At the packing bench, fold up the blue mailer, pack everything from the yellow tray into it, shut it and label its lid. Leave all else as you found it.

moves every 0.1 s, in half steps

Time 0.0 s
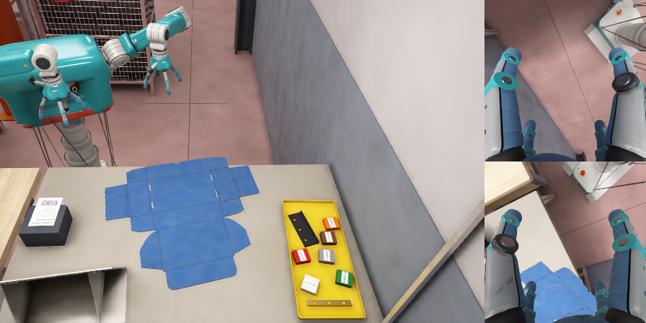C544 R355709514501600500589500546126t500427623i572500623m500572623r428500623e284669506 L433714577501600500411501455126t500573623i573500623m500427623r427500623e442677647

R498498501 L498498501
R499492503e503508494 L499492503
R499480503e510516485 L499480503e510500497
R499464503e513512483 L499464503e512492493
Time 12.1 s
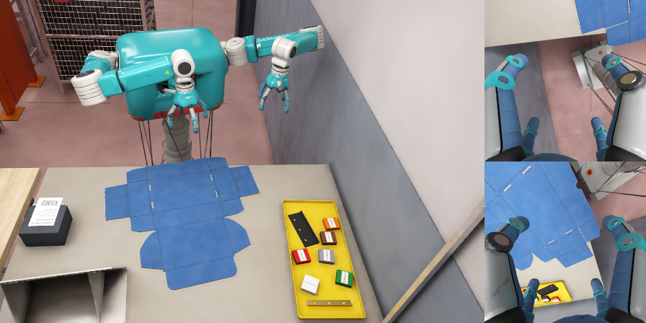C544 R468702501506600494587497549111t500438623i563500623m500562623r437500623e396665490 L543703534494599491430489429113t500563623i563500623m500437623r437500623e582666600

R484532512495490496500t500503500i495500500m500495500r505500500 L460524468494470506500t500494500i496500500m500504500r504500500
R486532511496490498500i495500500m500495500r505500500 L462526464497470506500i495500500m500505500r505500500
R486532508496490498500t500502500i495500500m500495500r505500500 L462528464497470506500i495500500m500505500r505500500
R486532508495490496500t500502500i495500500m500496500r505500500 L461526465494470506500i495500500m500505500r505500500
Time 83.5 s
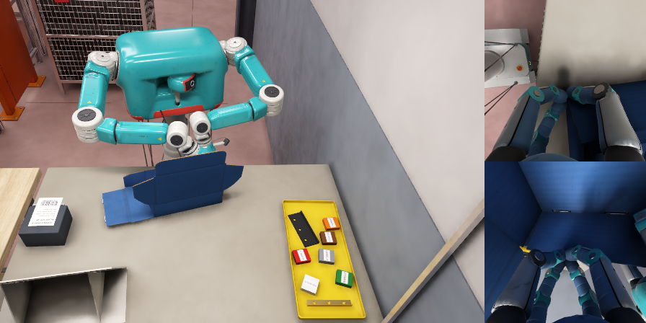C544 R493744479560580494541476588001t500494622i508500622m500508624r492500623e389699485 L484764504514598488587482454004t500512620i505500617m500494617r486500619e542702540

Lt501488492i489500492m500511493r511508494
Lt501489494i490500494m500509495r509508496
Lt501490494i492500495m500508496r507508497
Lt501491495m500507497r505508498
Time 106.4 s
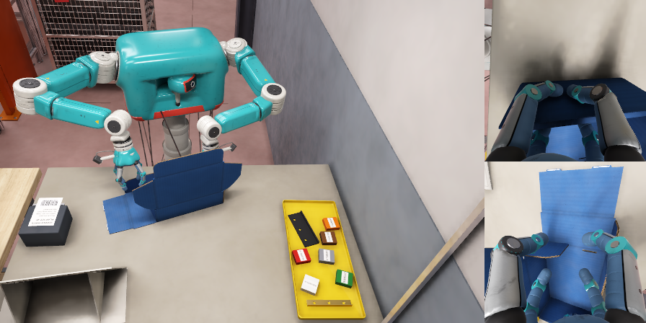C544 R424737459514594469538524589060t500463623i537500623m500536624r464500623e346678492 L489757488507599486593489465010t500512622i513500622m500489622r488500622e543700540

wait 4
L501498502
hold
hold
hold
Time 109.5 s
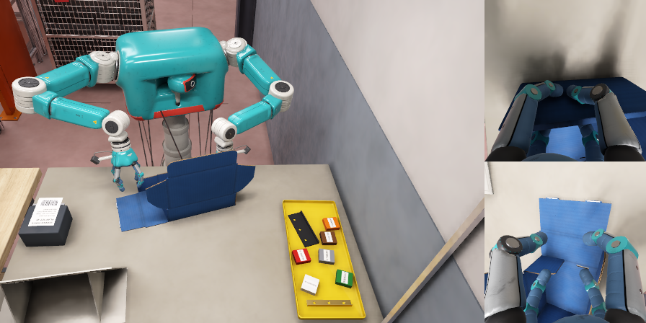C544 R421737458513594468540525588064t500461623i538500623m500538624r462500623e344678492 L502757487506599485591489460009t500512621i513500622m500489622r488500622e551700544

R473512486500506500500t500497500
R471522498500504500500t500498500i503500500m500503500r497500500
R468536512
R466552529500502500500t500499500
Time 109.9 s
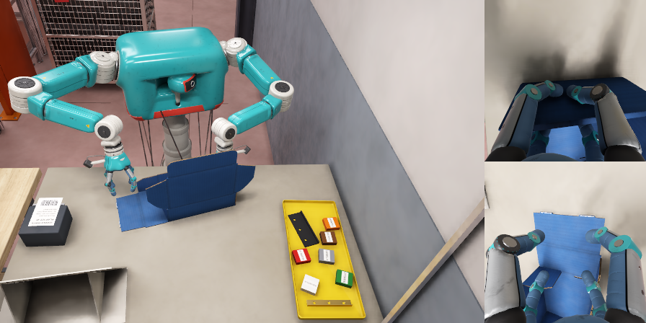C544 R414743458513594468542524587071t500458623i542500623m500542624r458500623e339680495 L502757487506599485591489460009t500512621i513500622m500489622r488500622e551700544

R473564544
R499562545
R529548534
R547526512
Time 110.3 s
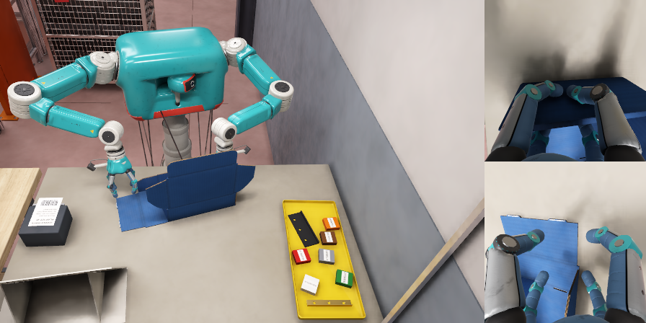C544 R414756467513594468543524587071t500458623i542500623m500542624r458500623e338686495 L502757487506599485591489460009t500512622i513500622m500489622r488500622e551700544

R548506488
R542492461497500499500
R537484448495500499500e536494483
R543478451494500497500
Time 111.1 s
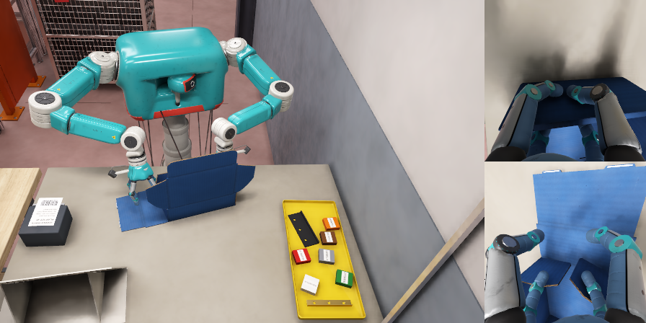C544 R435750455514592464543527586071t500457623i542500623m500542623r458500623e358687486 L502757487506599485591489460009t500512622i513500622m500489622r488500622e551700544

R549494513526498494500m500501500
R541502518533498492500
R537506523535498493500m500502500
R531508526536496495500
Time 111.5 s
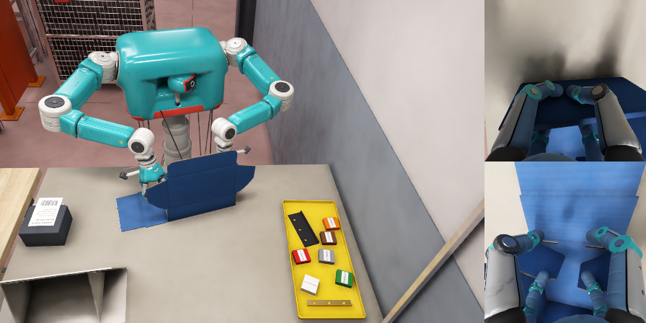C544 R445750460519597486543504590071t500457623i542500623m500541623r458500623e365689485 L502757487506599485591489460009t500512622i513500622m500489622r488500622e551700544

R524508525535494496500r499500500
R516510523530494496500m500503500
R511510519526496496500
R507504512515498498500m500503501
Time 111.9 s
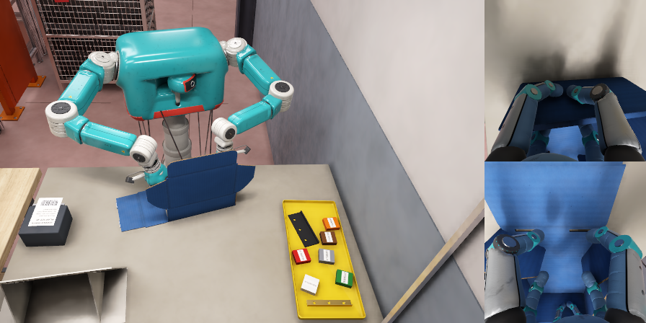C544 R449752466522597510539482590072t500457623i542500623m500542623r457500623e369694484 L502757487506599485591489460009t500512621i513500622m500489622r488500622e551700544

R502500503503500501500
R498494497489502504500
R497486490479502508500
R497478488471502510500
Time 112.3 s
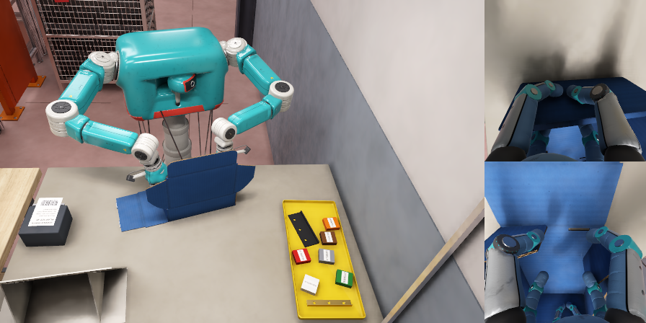C544 R449751465519598504540489591074t500457623i542500623m500544624r457500623e370692484 L502757487506599485591489460009t500512621i513500622m500489622r488500622e551700544

R494474485468504512500m500499500e503458501
R482466481469504507500
R469456474473502497500
R455454471481500491500
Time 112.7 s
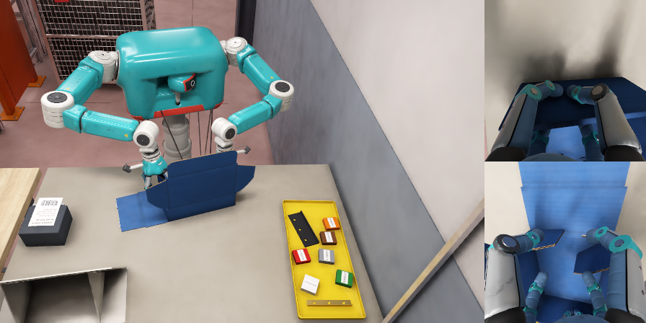C544 R445744461515597481542511590073t500457623i542500623m500543624r457500623e366684485 L502757487505599485591489460009t500512621i513500622m500489622r488500622e551700544

R449456469489500486500t500501500i499500500r501500500
R459474478496500489500t500505499i493500499m500493499r507500499
R469490483499498491500t500503500i497500500m500497500r503500500
R478498487501498495500t500506499i491500499m500491499r509500499
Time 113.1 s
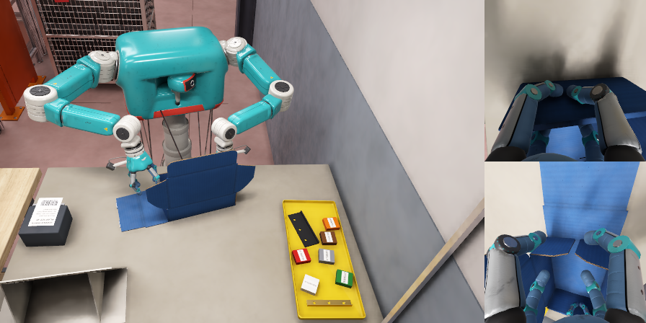C544 R436738456524594476542512590066t500461623i539500623m500540623r461500623e354682488 L502757487505599485591489460009t500512621i513500622m500489622r488500622e551700544

R477500488502500496500t500515497i480500495m500480495r520500495
R475502489505500497500t500503500i496500500m500496499r504500500
R472506489505498497500t500510498i487500497m500486496r513500497
R471506487504498495500t500497502i506500503m500505503r494500503
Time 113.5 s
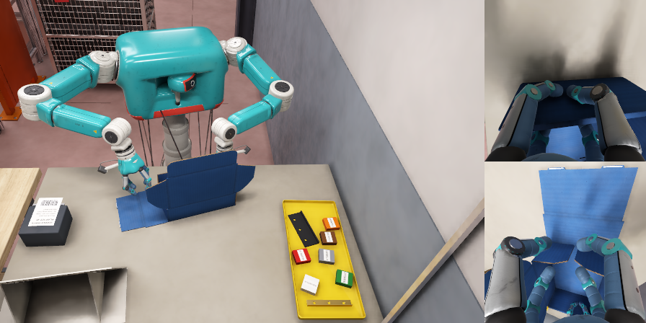C544 R430738454526594479542509590046t500469622i528500621m500528621r472500621e348683490 L502757487505599485591489460009t500512621i513500622m500489622r488500622e551700544

R471504487504500495500t500500501i503500502m500502502r497500502
R471506487505500497500
R475506489505498497500t500503501i499500501m500499501r501500501
R477508488504498495500t500506498i491500497m500491497r509500497
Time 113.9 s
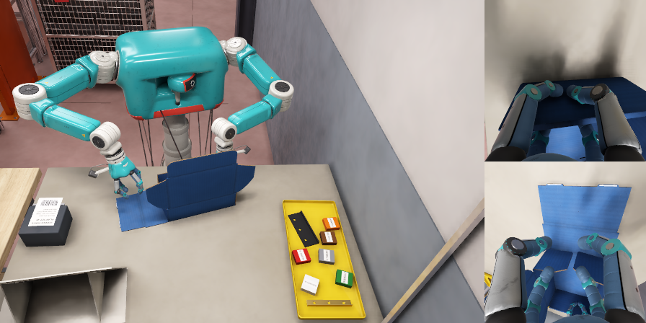C544 R424740452530594482542504591047t500470623i530500623m500530623r470500623e343684492 L502757487505599485591489460009t500512621i513500622m500489622r488500622e551700544

R477510488t500503500i497500500m500497500r503500500
R476514486503500498500t500505499i492500498m500493498r507500498
R473520486503500498500t500510497i486500495m500486495r514500495
R468540482503500498500t500501500i497500500m500498500r502500500
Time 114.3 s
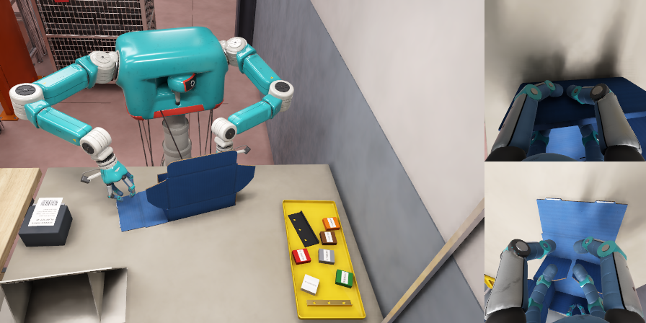C544 R419743449532593484541501591030t500477622i520500621m500521621r479500621e340685494 L502757487505599485591489460009t500512621i513500622m500489622r488500622e551700544

R461560477t500496501i506500502m500506502r495500502e485522506
R463562477502500499500e488520507
R473552481t500497501m500506502r494500502
R487530489
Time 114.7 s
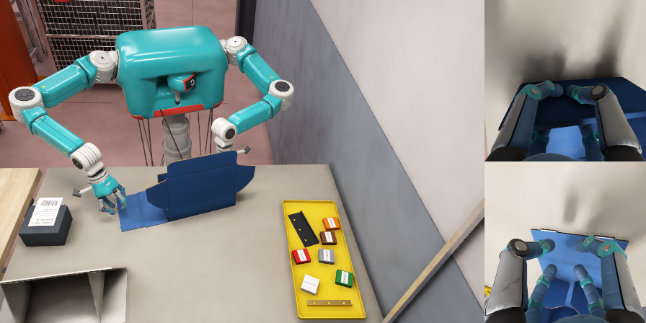C544 R411755445533593485541500591039t500474623i525500623m500526623r475500623e337690495 L502757487506599485591489460009t500512621i513500622m500489622r488500622e551699544

hold
R501500497
hold
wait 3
R500498500
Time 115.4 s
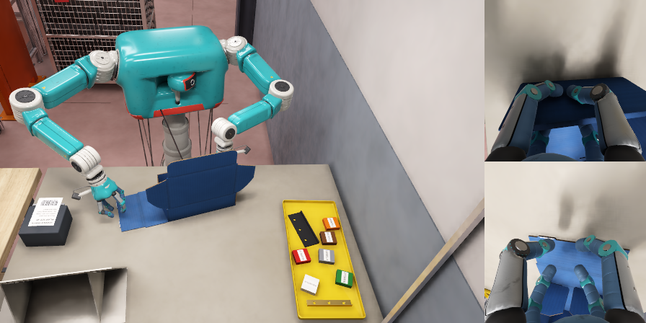C544 R411757445533593485541500591040t500473623i526500623m500526623r473500623e337691495 L502757487505599485591489460009t500512621i513500622m500489622r488500622e551699544

hold
hold
hold
R504514500
R505526501
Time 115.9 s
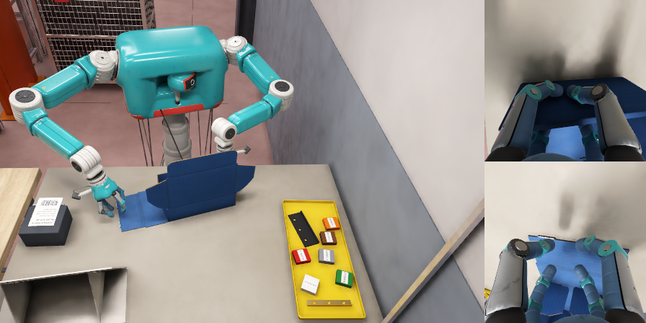C544 R411758445533593485541500591040t500473623i526500623m500526623r473500623e337691495 L502757487505599485591489460009t500512621i513500622m500489622r488500622e551699544

R507526500
R507518500
R511510503 L501528502
R515504505
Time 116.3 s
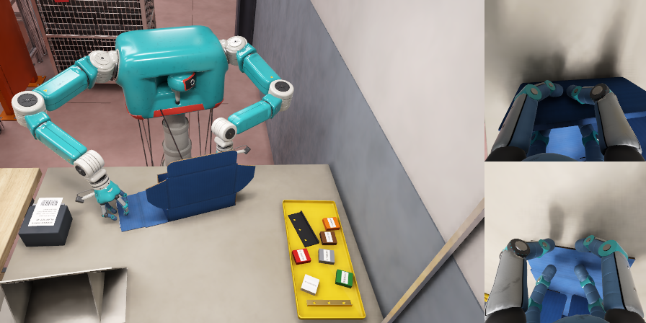C544 R413762446533593485542500591040t500473623i525500622m500526623r473500623e338694494 L502757487505599485591489460009t500512621i513500622m500489622r488500622e551699544

R516502504i502500501
R515502502
R514502504
hold
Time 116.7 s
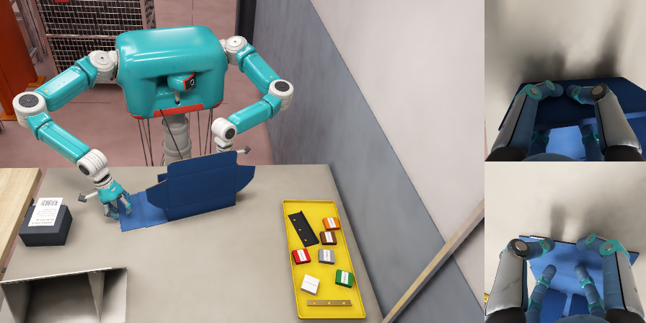C544 R414762446532593485542501591040t500473623i528500623m500526623r473500623e340694494 L502757487506599485591489460009t500512621i513500622m500489622r488500622e551699544

hold
R510494506i499500501
R512484505
R514472504
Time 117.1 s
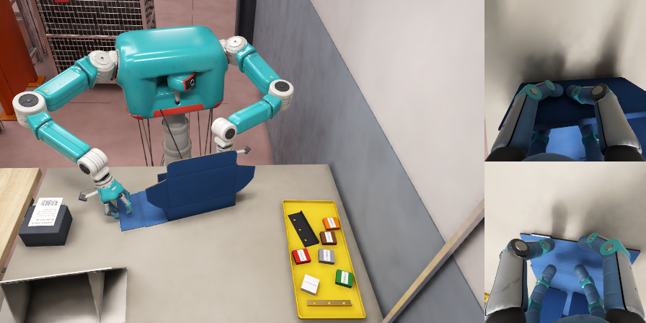C544 R415760446532594485541501591040t500473623i531500624m500526623r473500623e340693494 L502757487506599485591489460009t500512621i513500622m500489622r488500622e551699544

R517464506i495500499
R521464508i493500499
R524468509i491500498
R521480508i489500498
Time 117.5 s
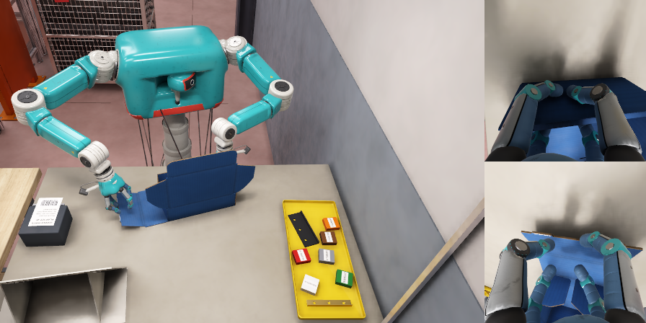C544 R417753447532594485541501591040t500473623i533500625m500526623r473500623e340690493 L502757487506599485591489460009t500512621i513500622m500489622r488500622e551699544

R515494505i488500497
Ri487500497
R512500505i487500496
Ri486500496
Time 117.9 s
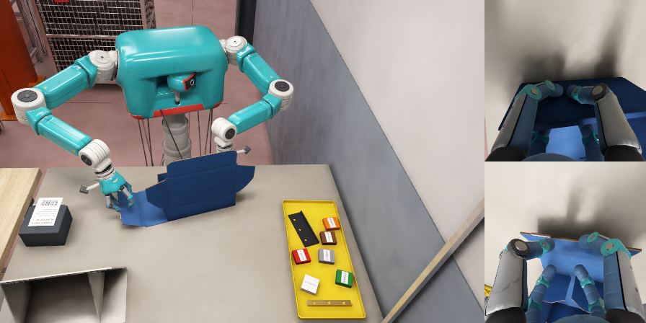C544 R417752447531594485541501591040t500473623i531500624m500526623r473500623e340690493 L502757487506599485591489460009t500512621i513500622m500489622r488500622e551699545

R516496504i486500496
R525488506i486500497
R530482508i486500497
R534482510
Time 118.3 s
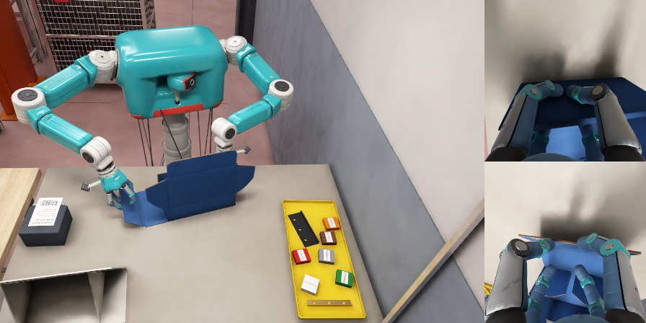C544 R419749448531594485541501591040t500473623i528500623m500526623r473500623e341689493 L502757487506599485591489460009t500512621i513500622m500489622r488500622e551699545

R519494505t500499500m500501500r499500500
R490510492
R471528482t500498500i493500498m500502500r498500500
R465540481i497500499e483512510 L498528501502498499500
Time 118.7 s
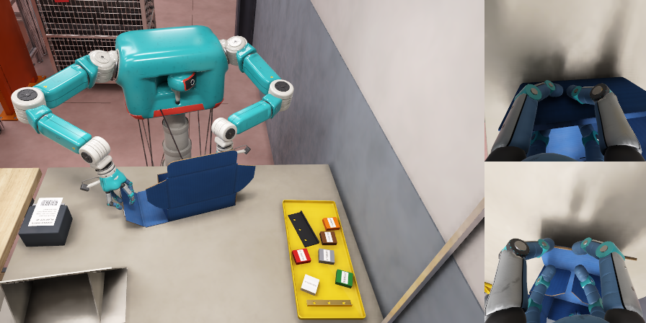C544 R417751447532594485541500591042t500472623i520500621m500527623r472500623e340689494 L502757487506599485591489460009t500512621i513500622m500489622r488500622e551699544

R476546486i499500500e488514507
R490550492i502500501e498520501
R498542497i504500501
R503518498i504500501
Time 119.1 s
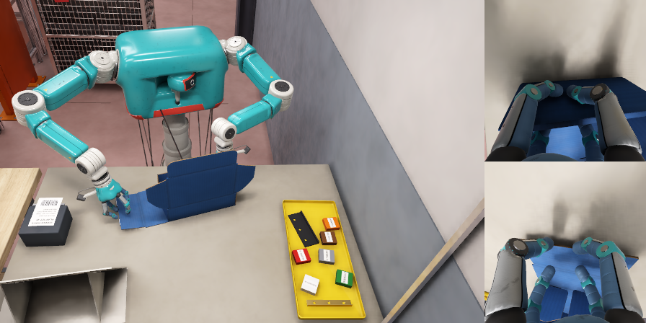C544 R414760446533593485541500591044t500471623i522500622m500528623r471500623e339693494 L502757487506599485591488460009t500512621i513500622m500489622r488500622e551699544

R504504500i504500501
Ri504500501
Ri504500501
Ri504500501
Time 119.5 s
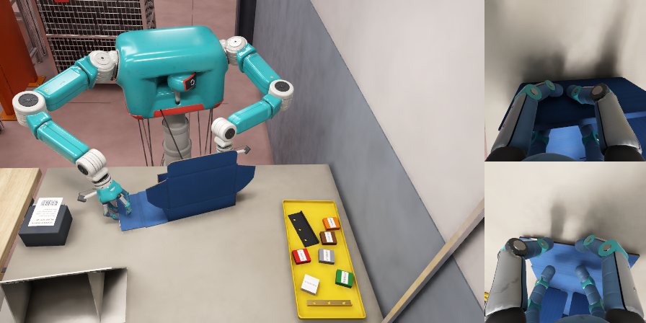C544 R414761446533593485541500591044t500471623i526500623m500528623r471500623e339693494 L502757487506599485591488460009t500512621i513500622m500489622r488500622e551699544

Ri504500501
R498500497
R490502494
R486502492
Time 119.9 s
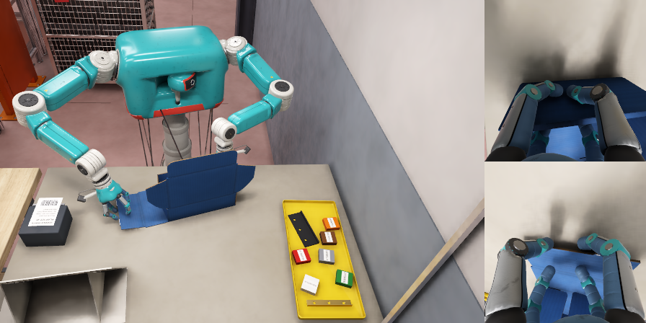C544 R413761446533593485541500591044t500471623i530500623m500529623r471500623e339693494 L502757487506599485591488460009t500512621i513500622m500489622r488500622e551699544

Ri499500500
R498500497
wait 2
R502500496t500496500i504500500m500504500r496500500
R505498497m500505500
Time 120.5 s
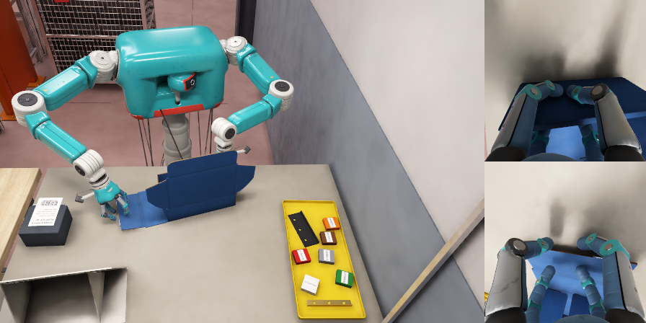C544 R412761445533593485541500591045t500471623i529500623m500529623r471500623e338693494 L502757487506599485591488460009t500512621i513500622m500489622r488500622e551699544

R507498496t500495500i505500500m500507500r495500500
R507498496i504500500m500504500r496500500
R507498496t500497500i504500500m500503500r496500500
R507498496t500496500i505500500m500503500r496500500
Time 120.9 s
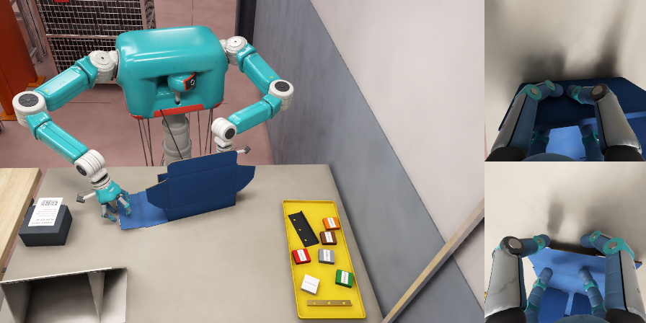C544 R414761445533593485541500591056t500466623i534500623m500535623r465500623e339693494 L502757487506599485591488460009t500512621i513500622m500489622r488500622e551699544

R507498496
R505498497t500496500i505500500m500504500r496500500
R505498497i505500499
R507498496i502500500
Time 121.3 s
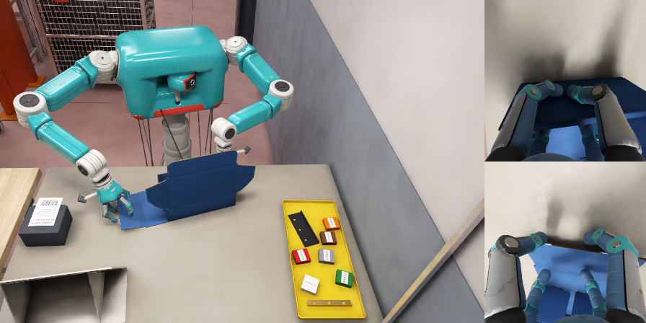C544 R415760444533593485541500591064t500461623i539500623m500539623r462500623e340693493 L502757487506599485591488460009t500512621i513500622m500489622r488500622e551699544

hold
hold
hold
R497502499507498500500t500502500i496500500m500496500r504500500
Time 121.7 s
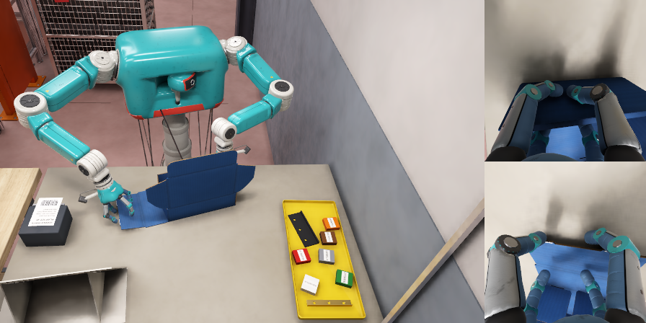C544 R415760444533593486541499591065t500461623i540500623m500539623r461500623e341694493 L502757487506599485591488460009t500512621i513500622m500489622r488500622e551699544

R496504500514498501500t500508499i488500498m500488498r512500498
R497504502519498500500t500503500i495500499m500496499r504500499
R496504500519496500500t500512498i483500496m500484496r516500496
R496504500519496500500t500501501i501500501m500501501r499500501
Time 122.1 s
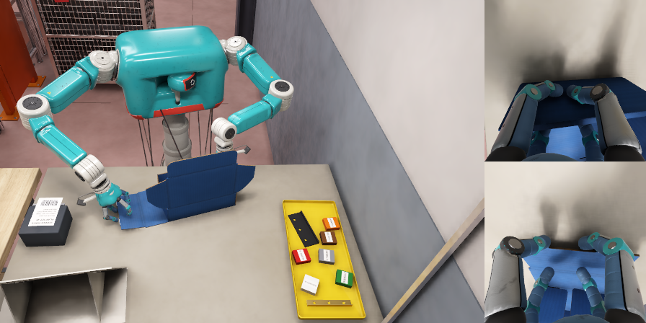C544 R414761445532595499539487591045t500470622i528500621m500528621r472500621e343695492 L502757487506599485591488460009t500512621i513500622m500489622r488500622e551699544

R496504500519496500500t500505499i493500499m500492499r508500499
R496504500519498500500t500498501i505500502m500505502r495500502
R497504499516498500500
R505502501
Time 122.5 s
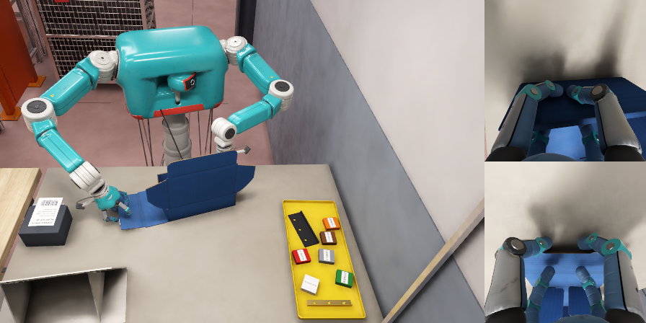C544 R413762446532594511537476590048t500469623i530500623m500530623r470500623e347697491 L502757487506599485591488460009t500512621i513500622m500489622r488500622e551699544

R514496504503500501500
R516486504
R516476504
R519474505
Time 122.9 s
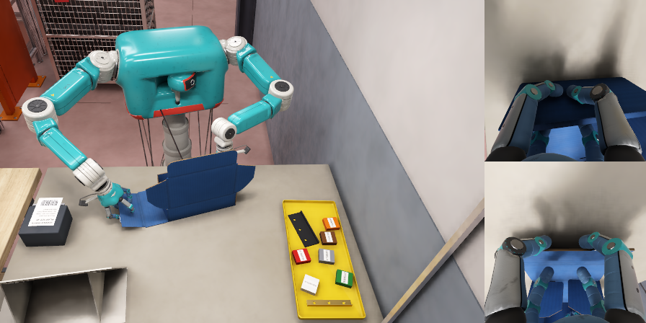C544 R417758447532594512538476589050t500468623i532500623m500532623r468500623e348696490 L502757487506599485591488460009t500512621i513500622m500489622r488500622e551699544

R525476506
R530480508e511486496
R530484508
R519492505
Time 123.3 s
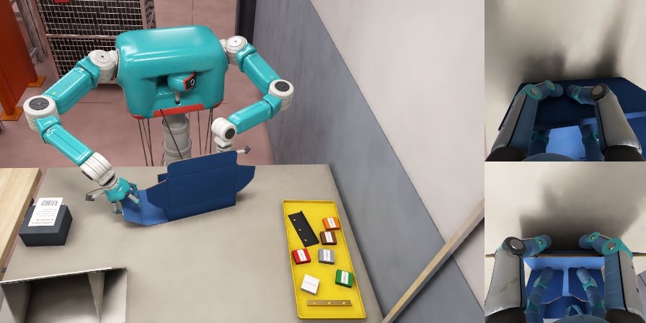C544 R422754449532594512538476589051t500468623i532500623m500532623r468500623e350693489 L502757487506599485591488460009t500512621i513500622m500489622r488500622e551699544

R507498500
hold
Rt500501500
R503498498
R514490504
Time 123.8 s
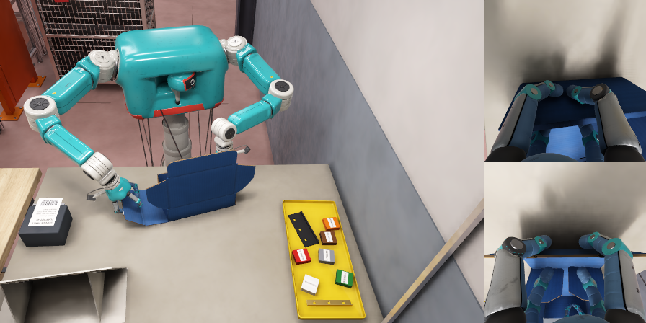C544 R423754449532594512538476589051t500468623i532500623m500532623r468500623e351693489 L502757487506599485591488460009t500512621i513500622m500489622r488500622e551699544

R528478509
R532470511t500501500
R530466508
R527466507
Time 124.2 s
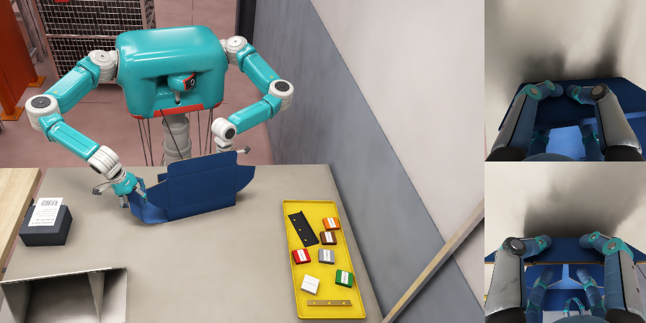C544 R428748452532594512538476590051t500468623i533500623m500532623r468500623e353691488 L502757487506599485591488460009t500512621i513500622m500489622r488500622e551699544

R528464509t500501500m500501500r499500500
R531464509
R534466510t500499500i501500500m500502500r498500500
R537470511e522480494
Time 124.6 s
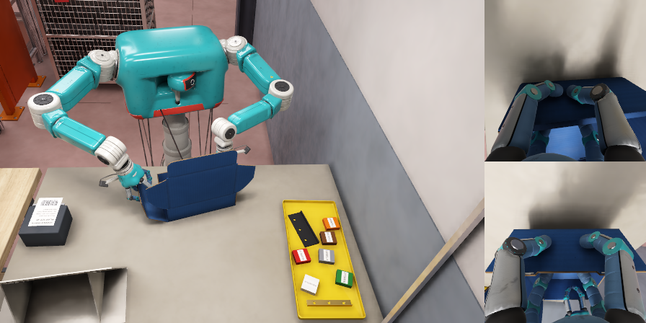C544 R435741454532594512537476590052t500468623i533500623m500533623r468500623e357688487 L502757487506599485591488460009t500512621i513500622m500489622r488500622e551699544

R538470513t500498500i502500500m500502500r498500500
R540474513
R539478512t500498499i502500499 L499526503
R524490505
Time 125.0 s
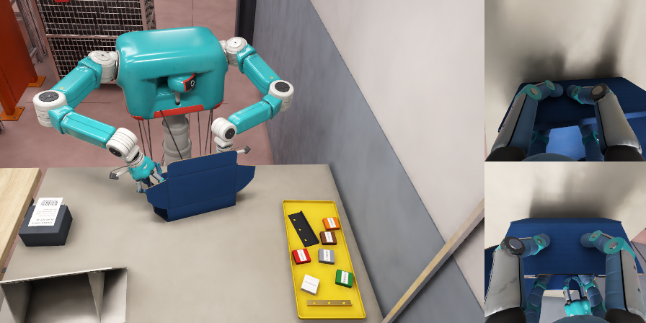C544 R443735457532594512537476590056t500465623i535500623m500534623r466500623e362685485 L502757487506599485591488460009t500512621i513500622m500489622r488500622e551700544

hold
L499528503
Ri499500500m500498500r502500500
R504498500t500502500i496500500m500495499r505500499
